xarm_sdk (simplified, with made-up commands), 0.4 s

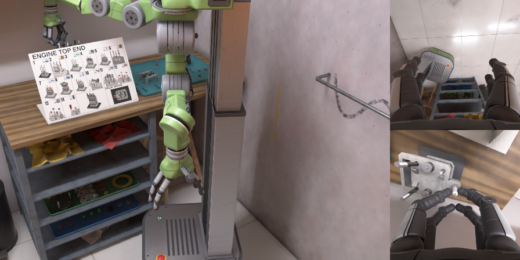R 600 -543 1012, 0 0 -100, 71 71 0, 10, tips 18 -13 146, 18 12 147, -18 8 145, -18 -7 145. L 96 468 924, 0 0 -100, 93 37 0, 126, tips 18 74 147, 18 -74 147, -18 -74 147, -18 74 147. Base. Camera 159 1439 1782, -10 -84 -54, -99 10 2
right.set_servo_cartesian([599.7, -542.9, 1011.6, -179.9, -0.2, 134.9])
right.set_gripper_position(66)
right.move_thumb(17.9, -13.3, 145.5)
right.move_index(18.4, 12.5, 146.7)
right.move_middle(-18.4, 7.6, 145.1)
right.move_ring(-18.4, -7.4, 145.3)
left.set_servo_cartesian([96.0, 468.0, 924.3, 179.9, 0.1, 111.8])
left.set_gripper_position(850)
left.move_thumb(18.4, 74.0, 146.6)
left.move_index(18.4, -74.1, 146.5)
left.move_middle(-18.4, -74.1, 146.5)
left.move_ring(-18.4, 74.1, 146.5)
base.move(0.0, 0.0, 0.0)

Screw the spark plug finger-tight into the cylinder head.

right.set_servo_cartesian([601.0, -541.2, 1012.1, -179.9, -0.2, 142.0])
right.set_gripper_position(82)
right.move_thumb(17.9, -13.2, 145.5)
right.move_index(18.4, 14.5, 145.7)
right.move_middle(-18.4, 8.8, 144.9)
right.move_ring(-18.4, -10.0, 145.8)
left.set_servo_cartesian([96.0, 468.1, 924.3, 180.0, 0.1, 111.8])
